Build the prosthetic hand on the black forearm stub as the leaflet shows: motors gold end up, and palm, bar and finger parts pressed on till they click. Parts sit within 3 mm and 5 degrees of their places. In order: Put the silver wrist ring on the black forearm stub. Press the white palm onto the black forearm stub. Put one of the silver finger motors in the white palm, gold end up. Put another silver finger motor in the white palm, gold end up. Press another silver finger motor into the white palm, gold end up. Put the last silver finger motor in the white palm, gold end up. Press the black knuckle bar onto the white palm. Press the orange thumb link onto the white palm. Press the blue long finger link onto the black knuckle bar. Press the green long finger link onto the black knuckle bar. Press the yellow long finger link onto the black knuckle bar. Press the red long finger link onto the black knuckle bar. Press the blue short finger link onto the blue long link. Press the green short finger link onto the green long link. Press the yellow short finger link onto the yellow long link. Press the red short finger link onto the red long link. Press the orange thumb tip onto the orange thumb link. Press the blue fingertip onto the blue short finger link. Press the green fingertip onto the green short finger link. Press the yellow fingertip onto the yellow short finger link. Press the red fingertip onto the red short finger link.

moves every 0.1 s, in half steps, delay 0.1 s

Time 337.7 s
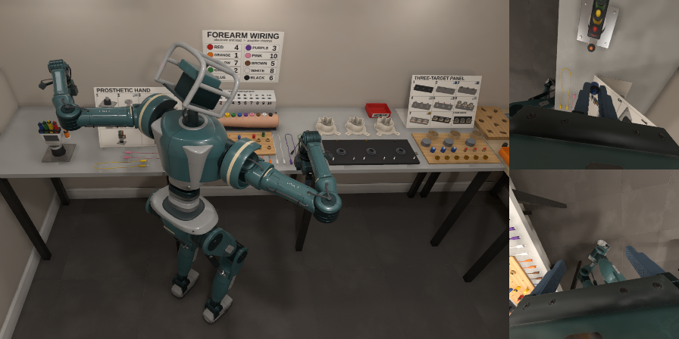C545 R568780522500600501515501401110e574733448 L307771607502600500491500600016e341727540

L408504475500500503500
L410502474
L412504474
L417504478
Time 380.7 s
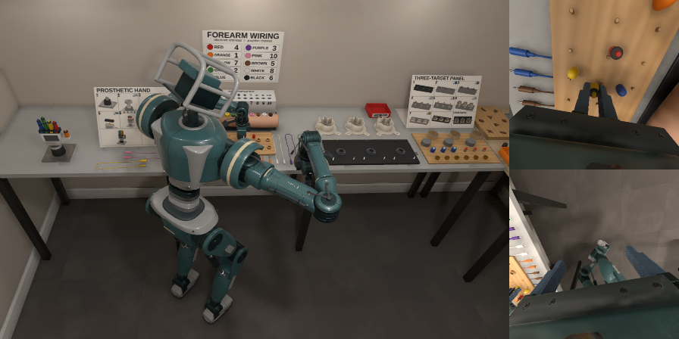C545 R568780522500600500515500401110e574732448 L503827629501600500496500600016e429758630

L500484500
L503480500
L501476501
L501476501
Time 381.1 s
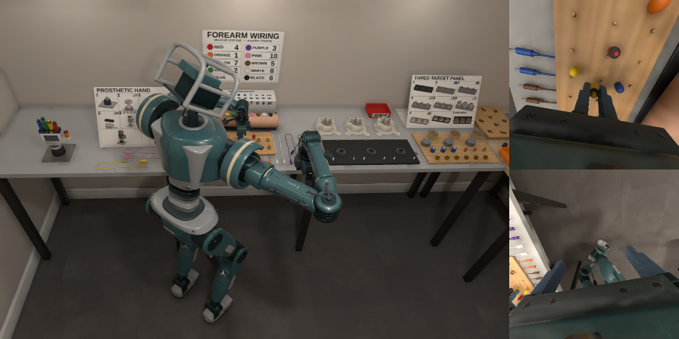C545 R568780522500600500515500401110e574732448 L503824629501600500496500600016e429757630

L500480500
L500484500
L500478503
L499464501
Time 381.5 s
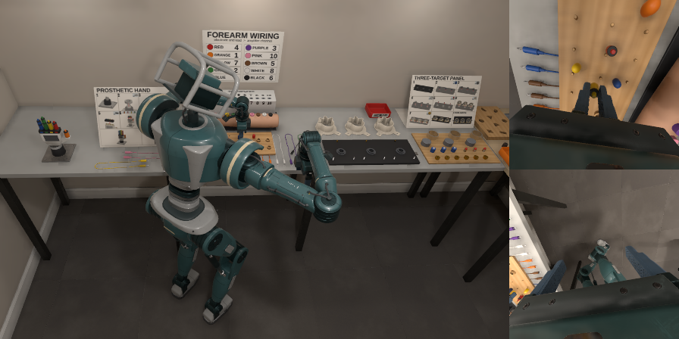C545 R568780522500600500515500401110e574732448 L503820629501600500496500600016e428755631

L492444500
L480432500
L456432498
L435440497
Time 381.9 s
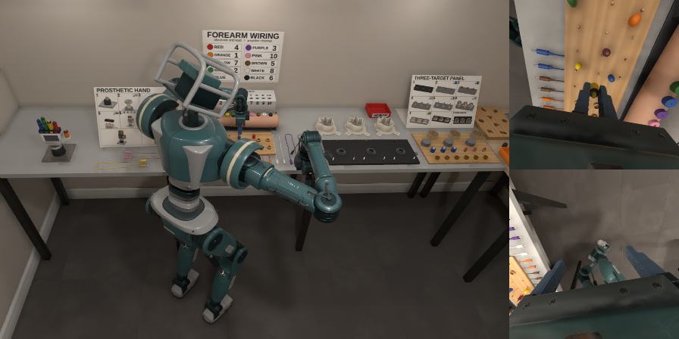C545 R568780522500600500515500401110e574732448 L500807629501600500496500600016e426750633

L422448495
L417454495
L415456497
L415456499e418470491
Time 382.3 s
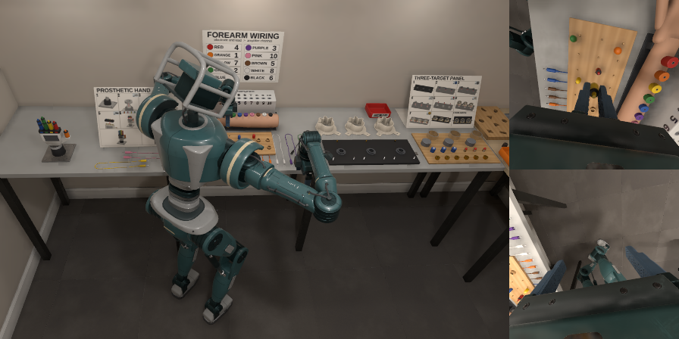C545 R568780522500600501515500401110e574732448 L483796629501600500496500600016e410745634

L414458498
L412460494
L411462492
L407460494
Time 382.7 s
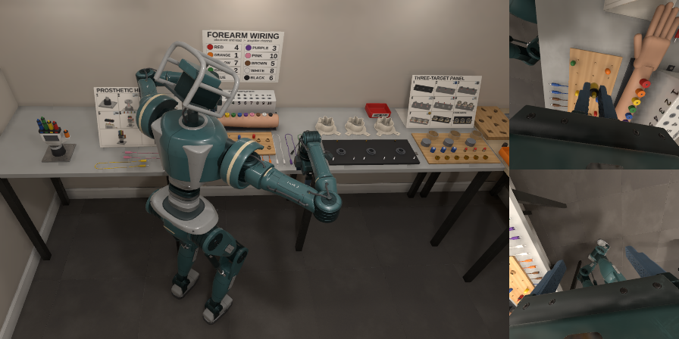C545 R568780522500600500515500401110e574732448 L465787628501600500496500600016e392739631

L407464497
L405468498
L405472501
L405474501
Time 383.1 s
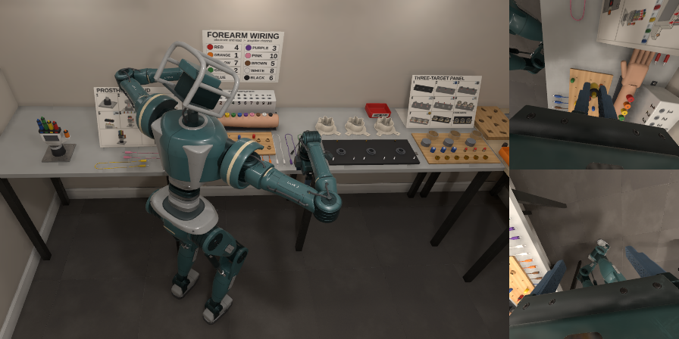C545 R568780522500600500515500401110e574732448 L445780627501600500496500600016e372735622

L405478501
L405480501
L405482501
L405484498
